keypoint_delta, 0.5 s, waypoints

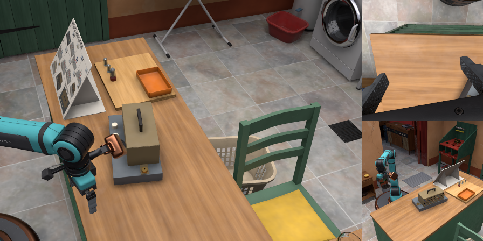R -236 1026 776, 0 100 0, -60 0 80, 110. Base. Camera 1312, 4 67 74, 100 -5 0

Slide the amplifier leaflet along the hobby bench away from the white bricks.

R504502502 B599510501
